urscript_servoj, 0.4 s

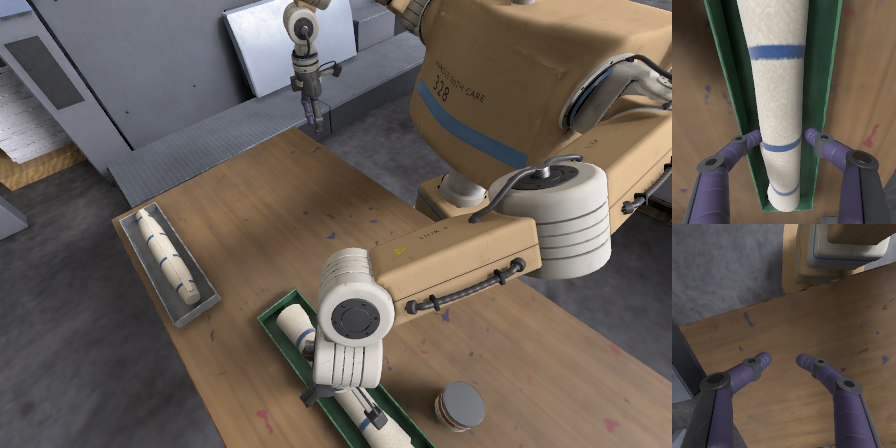R joints 129 30 -117 115 -70 26 82, 359 -231 142, 0 0 -100, 0 100 0, 28, tips 0 -23 146, 0 22 146. L joints 100 20 -126 40 -65 37 -45, 543 327 32, 6 -17 -98, 95 30 0, 47, tips 0 32 146, 0 -31 147. Torso joints 484. Base. Camera 561 461 596, -21 -60 -77, -92 39 -6
servoj([2.2600, 0.5262, -2.0461, 2.0144, -1.2179, 0.4579, 1.4375]) # right
rq_move(198) # right
set_thumb([0.000, -0.023, 0.146]) # right
set_index([0.000, 0.022, 0.146]) # right
servoj([1.7404, 0.3540, -2.2015, 0.7058, -1.1286, 0.6506, -0.7925]) # left
rq_move(160) # left
set_thumb([0.000, 0.032, 0.146]) # left
set_index([0.000, -0.031, 0.147]) # left
set_torso([0.484])
set_base([0.000, 0.000, 0.0000])

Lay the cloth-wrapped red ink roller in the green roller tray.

rq_move(199) # right
servoj([1.7468, 0.3564, -2.1993, 0.7120, -1.1340, 0.6490, -0.7922]) # left
set_index([0.000, -0.032, 0.147]) # left
set_base([0.000, 0.000, 0.0004])
